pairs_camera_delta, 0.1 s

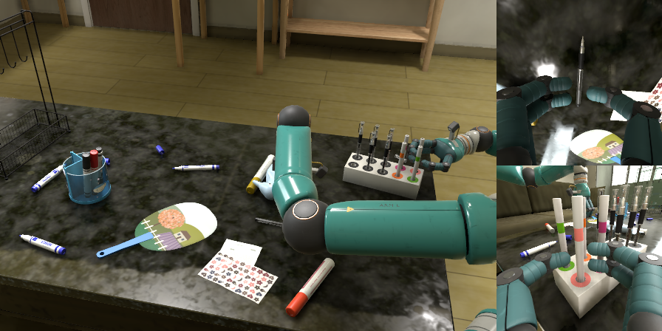R 447 -13 1324, -89 26 -38, -46 -51 73, 20, tips 0 -19 129, 12 18 130, -12 18 130. L 96 99 1200, 0 82 57, -29 55 -78, 17, tips 0 18 130, 12 -17 131, -12 -17 131. Base. Camera 1277, 0 -82 -57

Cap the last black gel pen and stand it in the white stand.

R: position x=+1 y=+0 z=+0 grip=+2 thumb thumb_x=+0 thumb_y=-1 thumb_z=+0 index index_x=+0 index_y=+1 index_z=+0 middle middle_x=+0 middle_y=+1 middle_z=+0 | L: thumb thumb_x=+0 thumb_y=+0 thumb_z=-1 index index_x=+0 index_y=+0 index_z=+0 middle middle_x=+0 middle_y=+0 middle_z=+0 | base forward=+0 left=+0 turn_left=+0.0
